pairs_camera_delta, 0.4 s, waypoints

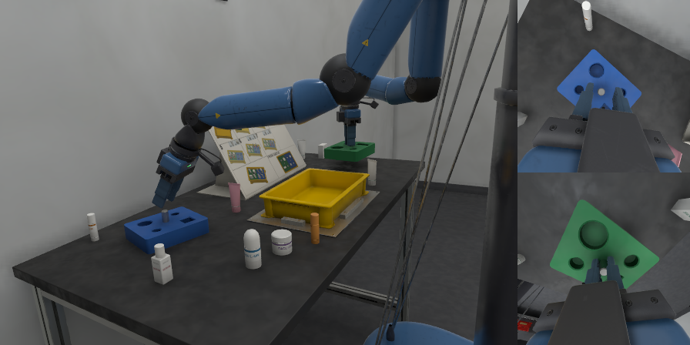R 337 -113 1449, 6 96 26, -12 -25 96, 15. L -226 60 940, -42 83 37, 30 -26 92, 38. Base. Camera 1167, -6 -96 -26

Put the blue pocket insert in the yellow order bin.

R: position x=-62 y=-15 z=-134 rotation rx=+1.1 ry=+23.0 rz=+6.4 grip=-15 | L: position x=+0 y=+0 z=-1 rotation rx=+0.1 ry=+0.0 rz=+0.0 | base forward=+0 left=+0 turn_left=+0.0
